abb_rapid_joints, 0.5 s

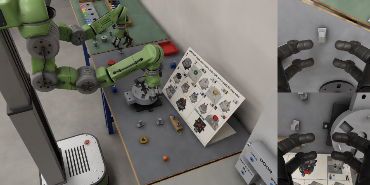R joints 7 -13 71 55 120 148 14, 500 -246 128, 1 1 -100, -16 99 0, 26, tips 18 -21 131, 18 21 131, -18 20 130, -18 -21 131. L joints 15 4 42 60 130 134 -45, 527 311 54, 0 0 -100, 94 33 0, 33, tips 19 25 131, 18 -25 131, -18 -25 131, -18 25 131. Torso joints 791. Base. Camera 135 -1057 1012, 25 67 -70, 94 -35 -1
T_ROB_R: MoveAbsJ [6.9,-12.9,70.7,55.1,120.5,147.7,14.3], vmax, fine, tool0;
T_ROB_R: g_MoveTo 26.5;
T_ROB_R: Set_thumb [18.4,-21.2,130.7];
T_ROB_R: Set_index [18.4,21.3,130.6];
T_ROB_R: Set_middle [-18.4,20.2,130.1];
T_ROB_R: Set_ring [-18.4,-20.6,130.9];
T_ROB_L: MoveAbsJ [14.5,3.5,41.9,60.4,130.5,134.2,-44.8], vmax, fine, tool0;
T_ROB_L: g_MoveTo 33.5;
T_ROB_L: Set_thumb [18.5,24.8,130.9];
T_ROB_L: Set_index [18.4,-24.6,131.3];
T_ROB_L: Set_middle [-18.4,-24.6,131.0];
T_ROB_L: Set_ring [-18.4,24.7,131.0];
Set_torso [791.0];
Set_base [0.0,0.0,0.0];

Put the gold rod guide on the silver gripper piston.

T_ROB_R: MoveAbsJ [22.6,-19.7,67.2,60.4,128.0,137.8,0.5], vmax, fine, tool0;
T_ROB_R: g_MoveTo 26.3;
T_ROB_R: Set_thumb [18.4,-21.6,130.7];
T_ROB_R: Set_index [18.4,21.7,130.9];
T_ROB_R: Set_middle [-18.4,20.0,130.0];
T_ROB_R: Set_ring [-18.4,-20.4,131.0];
T_ROB_L: MoveAbsJ [14.5,3.6,41.9,60.4,130.5,134.1,-44.8], vmax, fine, tool0;
T_ROB_L: g_MoveTo 33.8;
T_ROB_L: Set_index [18.4,-24.7,131.2];
T_ROB_L: Set_middle [-18.4,-24.2,130.9];
T_ROB_L: Set_ring [-18.4,24.9,130.9];
Set_base [0.1,0.0,0.0];
